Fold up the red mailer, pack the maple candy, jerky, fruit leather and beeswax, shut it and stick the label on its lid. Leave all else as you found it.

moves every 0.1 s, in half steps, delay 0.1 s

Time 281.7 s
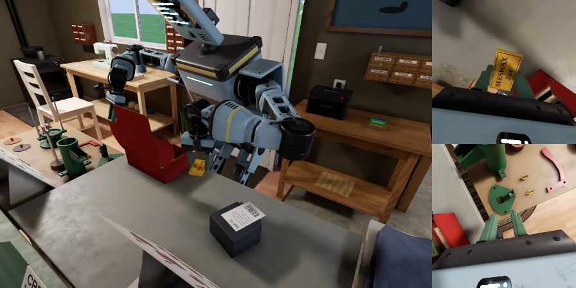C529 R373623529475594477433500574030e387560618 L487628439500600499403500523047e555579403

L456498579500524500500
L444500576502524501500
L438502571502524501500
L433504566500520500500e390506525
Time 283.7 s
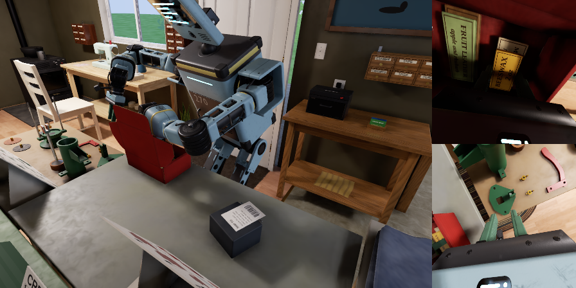C529 R373623529475594477433500574030e387560618 L433650490500600499418501557047e485595433

hold
hold
L498504499
L495508498
L496508498
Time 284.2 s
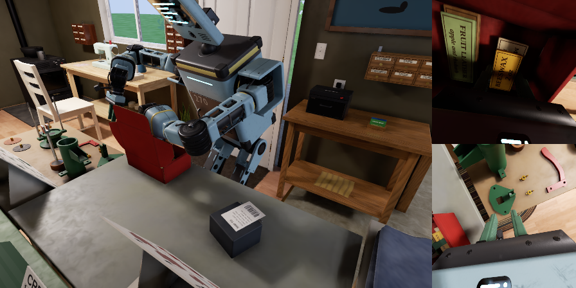C529 R373623529475594477433500574030e387560618 L433651490500600499418501557047e485595433

L498506499
L498504499
L500500500
hold
hold
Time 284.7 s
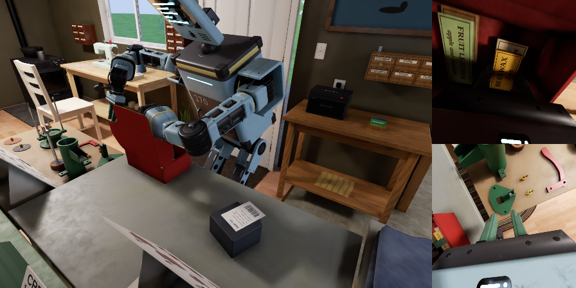C529 R373623529475594477433500574030e387560618 L432651489500600499418500557047e485595433

hold
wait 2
L501500498500500500516
hold
hold
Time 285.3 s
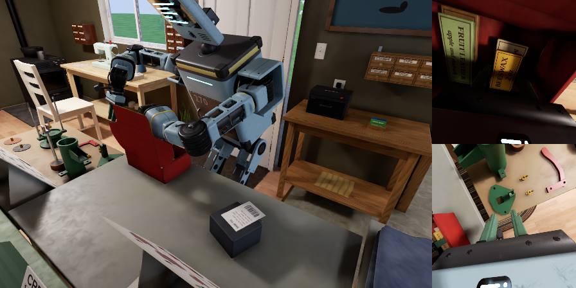C529 R373623529475594477433500574030e387560618 L432651489500600499418500557062e485595433

hold
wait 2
L500490500
L501468503
L502446501
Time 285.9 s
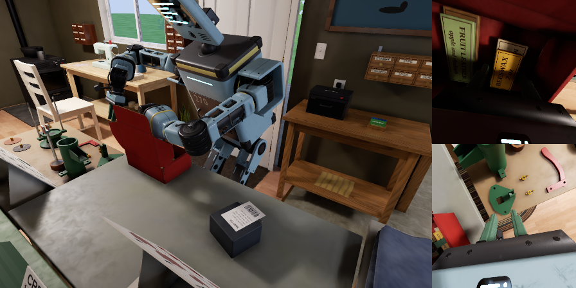C529 R373623529475594477433500574030e387560618 L432650489500600499418500557063e485595433

L501426498
L502420496500504500500
L504422495500512500500
L511432494500520500500e499458488
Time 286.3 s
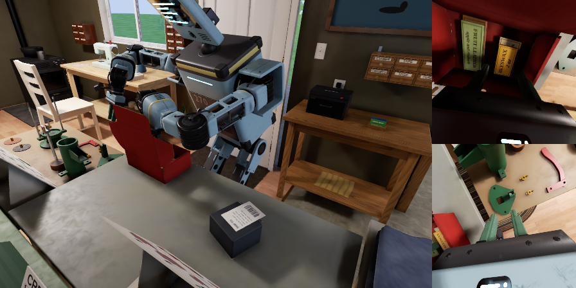C529 R373623529475594477433500574030e387559618 L433634489500600499420500559063e483588431

L516440494501528498500e503454484
L517446492501532498500e506446483
L517448490500534500500e508446482
L517450490500536500500
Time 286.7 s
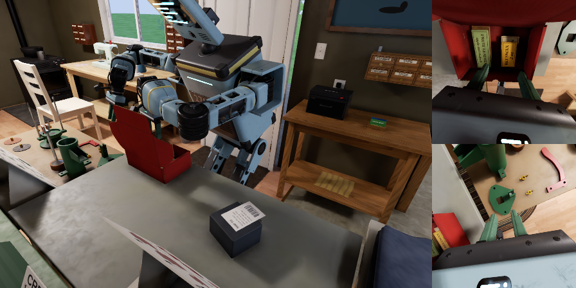C529 R373623529475594477433500574030e387559618 L436620487500600500434500575063e484578428

L516450489500536500500e508462488
L515452491500536500500e509450489
L514456493501536498500e511450490
L514458493501536498500
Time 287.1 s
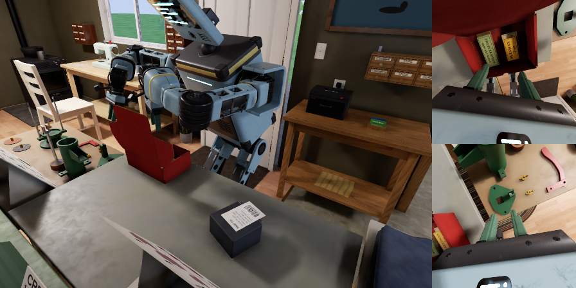C529 R373623529475594477433500574030e387560618 L440609485499600500458500591063e486568425

L514462493500536500500
L514464493500536500500e510476493
L513466490500536500500e514462493
L512468492500532500500
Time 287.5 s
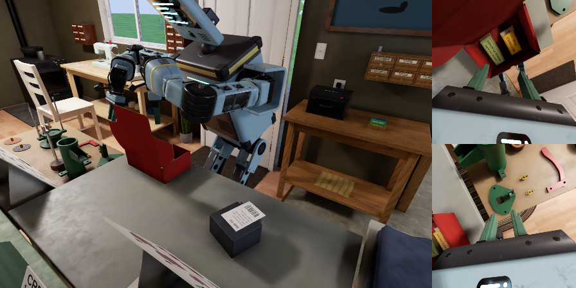C529 R373623529475594477433500574030e387560618 L443601484500600500484500599063e488561423

L508476497500524500500e508476497
L504488500500514500500
L503494499
hold
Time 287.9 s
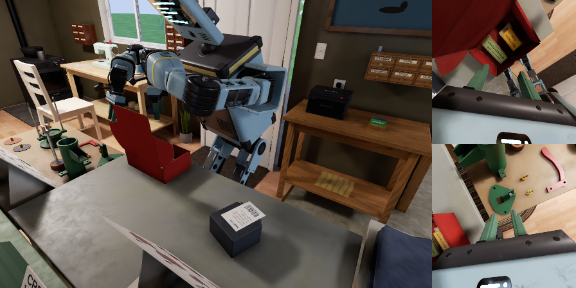C529 R373623529475594477433500574030e387559618 L444597483499600500500500600063e490556422

hold
hold
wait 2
B495496505
B486489513
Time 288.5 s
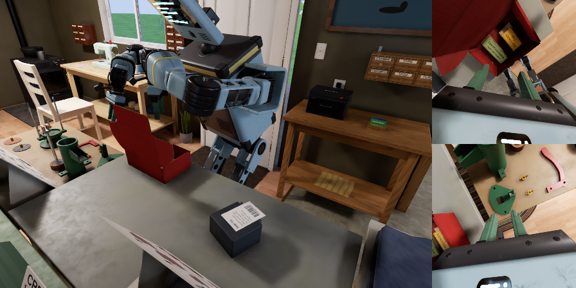C529 R373623529475594477433500574030e387559618 L445597483499600500500500600063e491556422

B476481522
B468475530
B462470536
B460468538
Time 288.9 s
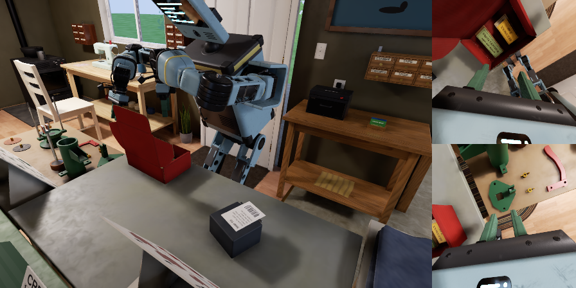C529 R377623533477594475427500569030e384559622 L451597492499600500492500600063e500556433

B461468538
B464470535
B470475529
B478482521
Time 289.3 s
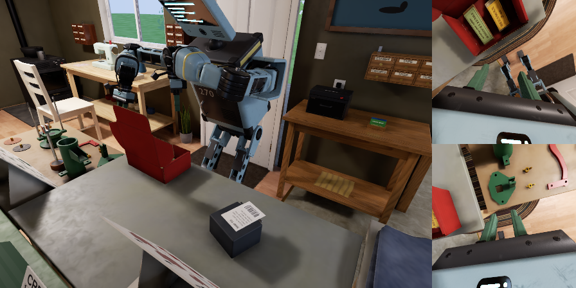C529 R381623540480594472420500560030e378559629 L460596507499600500481500598063e515556454

B488491512
hold
hold
hold
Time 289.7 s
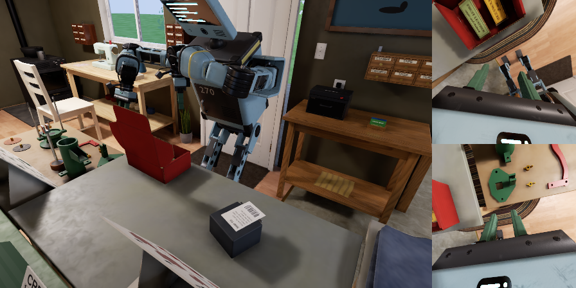C529 R382623542481594472418500558030e376559631 L462597511499600500478500598063e520556462

hold
hold
hold
hold
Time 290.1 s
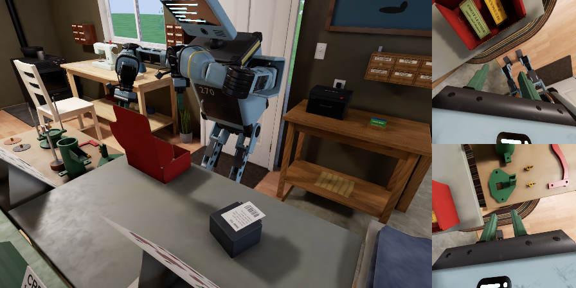C529 R382623541481594472418500558030e376559631 L462597511499600500478500598063e520556462

R501496494502506495514 L499496488501504503481
R502494490503514488500 L496492479502508505500
R503490484503520484500 L496490470503512508500
R503490479504524482500 L494488464505514509500
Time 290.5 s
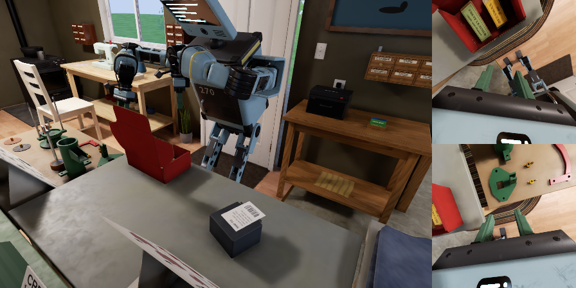C529 R383622540484595475423504563044e376558629 L462595508497600501482498598044e522556461

R504488476505524480500 L492486459504514511500
R506488476505524478500 L492484459502514510500
R506488476505526478500 L493486462502514510500
R506488476505526480500 L493486462504516511500
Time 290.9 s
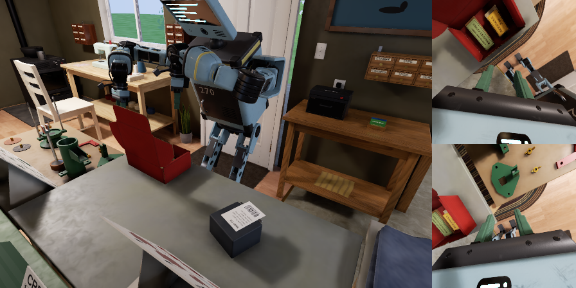C529 R384620535495598480437513577044e375556622 L460592499489599505493495600044e528558458

R506488476505526480500 L493486462504516511500
R504488477505524478500 L491486461504514511500
R504488477504524477500e500488476 L491486461504514511500
R504488477503526479500 L491488461502514510500
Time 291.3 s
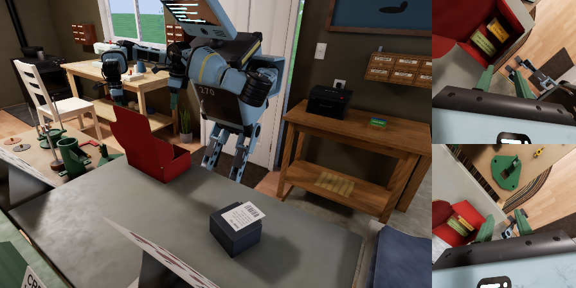C529 R385617530508598484456518588044e374554616 L458589491482598510506491599044e534560456

R504486476505526480500 L493486462502514510500
R504488476505524478500 L495484463505516509500
R504486476505524480500 L495482463505516509500
R504486476505526480500 L493484462504514511500
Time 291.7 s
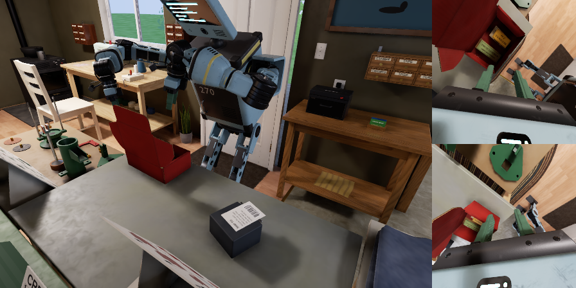C529 R386614524520597484477521595044e374552610 L457586482477596515518489598044e538561455

R506486476505526478500 L492486464502514510500
R506486476505524478500 L492484464502514510500
R504486476505524480500 L493484462504514511500
R504486476505526480500 L494486460504514511500
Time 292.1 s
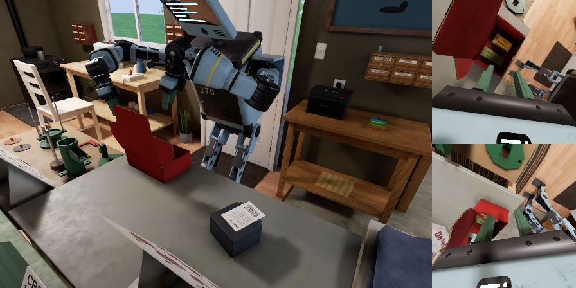C529 R387611519532593483499518598044e374552605 L455582474472594520530488595044e540563454

R504484476503526479500e502496486 L494486460504514511500
R502484475503524479500 L492486464504516511500
R502484475505524478500 L492486464502516510500
R503486473505526478500 L492486464502514510500
